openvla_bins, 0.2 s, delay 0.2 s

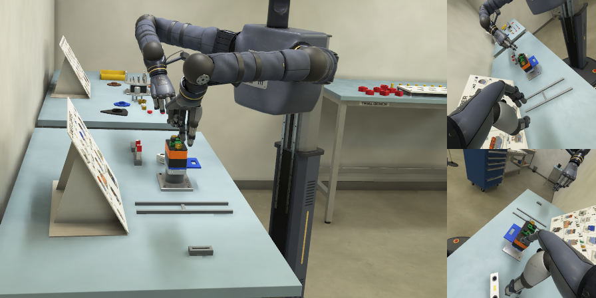R -171 -109 2050, 10 92 38, 27 34 -90, 96, tips 15 -10 124, 23 101 126, 6 104 125, -10 40 66, -21 39 59. L -89 -26 1588, -8 96 27, 29 28 -91, 26, tips 14 -26 124, 24 -67 125, 6 -67 125, -10 -40 66, -22 -39 60. Base. Camera 1490, 8 -96 -27

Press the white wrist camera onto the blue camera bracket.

122 137 151 129 83 109 255 128 128 128 128 128 128 128 128 128 128 128 128 128 128 128 128 128 128 128 128 128 70 128 128 128 128 128 128 128 128 128 128 128 128 128 128 128 128 128 128
